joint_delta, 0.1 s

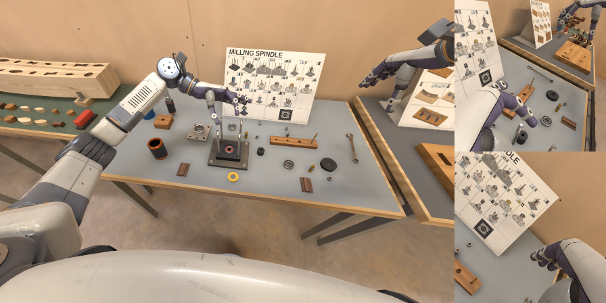R joints 67 57 -31 101 68 -96 19, 569 -347 293, 0 0 -100, 99 17 0, 96, tips 15 -12 123, 21 106 124, 4 106 125, -13 107 122, -28 104 102. L joints 59 34 -47 82 115 -76 7, 537 59 204, -61 -55 -56, -67 74 0, 94, tips 9 -4 124, 21 -73 125, 4 -153 102, -18 -145 97, -38 -123 85. Torso joints 605. Camera 124 9 550, 61 8 -79, 13 -99 0

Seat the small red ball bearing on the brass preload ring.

R500500500499500500500500t500500500i500500500m500500500r500500500l500500500 L510499503500502495512499t501499500i500500500m500500500
